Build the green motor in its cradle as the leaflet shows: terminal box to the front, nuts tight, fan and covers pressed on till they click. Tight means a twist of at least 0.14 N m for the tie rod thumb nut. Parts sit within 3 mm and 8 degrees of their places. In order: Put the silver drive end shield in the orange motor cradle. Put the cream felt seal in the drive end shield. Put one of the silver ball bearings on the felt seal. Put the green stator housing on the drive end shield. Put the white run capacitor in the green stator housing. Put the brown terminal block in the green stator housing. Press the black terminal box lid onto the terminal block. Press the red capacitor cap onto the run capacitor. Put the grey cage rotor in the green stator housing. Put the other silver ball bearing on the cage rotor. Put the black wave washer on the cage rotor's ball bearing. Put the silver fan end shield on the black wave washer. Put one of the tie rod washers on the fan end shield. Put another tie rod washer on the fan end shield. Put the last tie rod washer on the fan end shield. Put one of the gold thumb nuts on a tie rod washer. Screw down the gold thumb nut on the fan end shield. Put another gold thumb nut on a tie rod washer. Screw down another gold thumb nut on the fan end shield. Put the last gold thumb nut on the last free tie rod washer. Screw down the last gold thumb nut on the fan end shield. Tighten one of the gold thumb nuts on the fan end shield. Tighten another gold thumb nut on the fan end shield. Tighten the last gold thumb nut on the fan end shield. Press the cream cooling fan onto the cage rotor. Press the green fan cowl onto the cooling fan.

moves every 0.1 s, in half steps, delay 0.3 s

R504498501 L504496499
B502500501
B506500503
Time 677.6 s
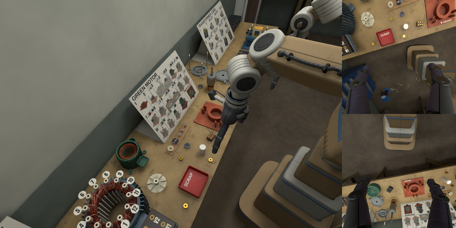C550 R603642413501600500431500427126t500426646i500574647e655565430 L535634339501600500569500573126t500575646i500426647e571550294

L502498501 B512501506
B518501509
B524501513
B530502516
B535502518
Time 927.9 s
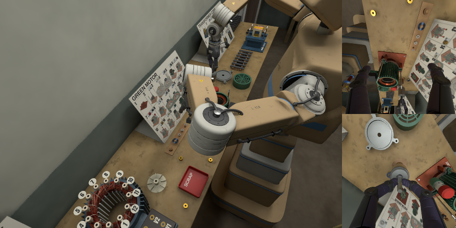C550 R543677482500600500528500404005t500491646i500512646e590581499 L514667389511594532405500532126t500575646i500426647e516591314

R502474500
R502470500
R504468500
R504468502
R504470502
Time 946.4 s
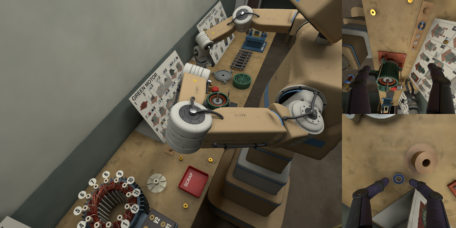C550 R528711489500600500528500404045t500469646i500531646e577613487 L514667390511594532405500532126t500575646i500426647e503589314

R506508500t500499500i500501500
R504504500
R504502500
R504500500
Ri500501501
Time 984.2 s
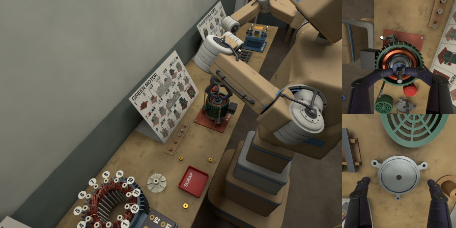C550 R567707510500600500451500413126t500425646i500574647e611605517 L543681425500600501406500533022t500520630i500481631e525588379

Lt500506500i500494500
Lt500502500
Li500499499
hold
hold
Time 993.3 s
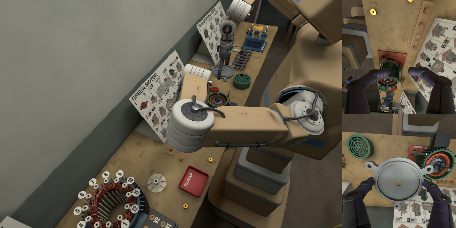C550 R552663453501600500453501412105t500438646i500559647e588574488 L514667390511594533405500533036t500527630i500474630e504588314

R483496424e469504438
R483496426e471504438
R485502430e475510440
R487512444e477514452
R491520464e484518468
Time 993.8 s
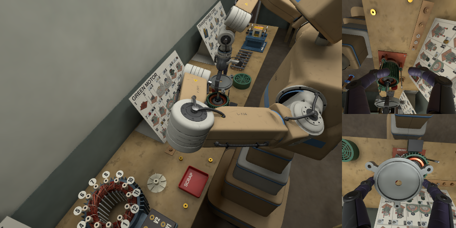C550 R546663433501600500453501412105t500438646i500559647e579574472 L514667389511594533405500533036t500527630i500474630e504587314

R496522484
R500522496
R502512502
hold
hold
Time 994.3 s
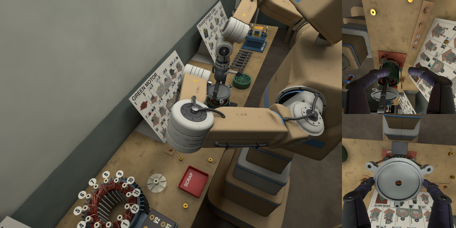C550 R543669424501600500453501412105t500438646i500559647e575578464 L514667389511594533405500533036t500527630i500474630e504587314

hold
hold
R502496502
R504496504
hold
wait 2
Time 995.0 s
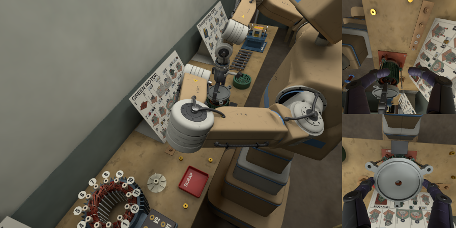C550 R543670424501600500453500412105t500438646i500559647e575579464 L514667389511594533405500533036t500527630i500474630e504587314

R504500500
R504504502
R504506502
R504506502
hold
hold
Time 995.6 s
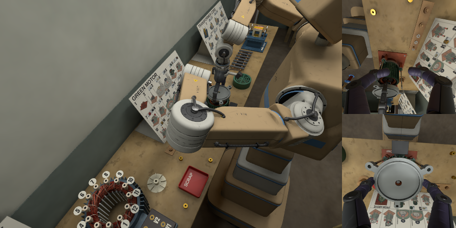C550 R544671424501600500453500412105t500438646i500559647e574580464 L514667389511594533405500533036t500527630i500474630e504587314

hold
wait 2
R502500502
R502502502
R504504502
R504506502
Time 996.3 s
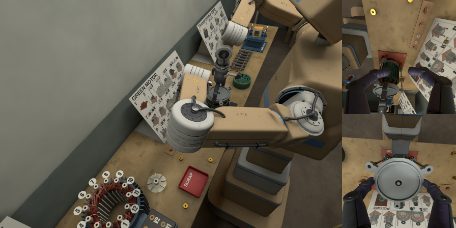C550 R544672425501600500453500412105t500438646i500559647e574580464 L514667389511594533405500533036t500527630i500474630e504587314

R504508502
R504510500t500523501i500465498
R494508506t500523500i500466497
R494510508i500467497
R496514508
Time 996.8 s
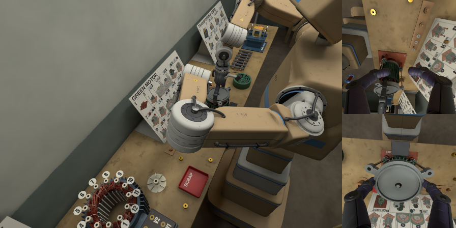C550 R545674424502600499453500412097t500441647i500554647e574582465 L515667389511594533405499533036t500527630i500474630e504587314

R496510508t500524500i500464497
R494508506
R494506504t500527498i500470495
Rt500530498i500472495
Ri500475496
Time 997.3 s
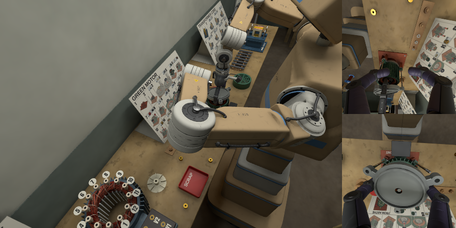C550 R545677425502600500452501412084t500443646i500543646e573584465 L514667390511594533405500533036t500527630i500474630e504588314

Rt500532498i500476496
Rt500533498i500476496
hold
hold
hold
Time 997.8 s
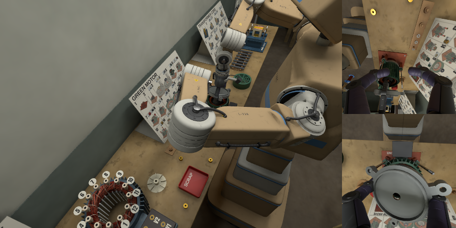C550 R545678425503600501451502413070t500445645i500531643e572585464 L514667389511594533405500533036t500527630i500474630e504588314

hold
Rt500531499i500482498
Rt500527500i500488500
Rt500524500i500492501
Rt500522500i500494501
Rt500520501i500495501
Rt500519501i500495501
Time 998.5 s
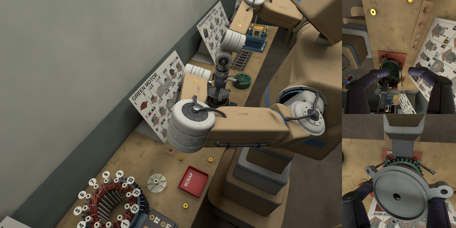C550 R545678425503600503451504413074t500443645i500533644e572585463 L514667389511594533405500533036t500527630i500474630e504588314

Rt500517501i500494500
Ri500494500
Rt500517501i500493500
hold
R496496498t500512501i500496500
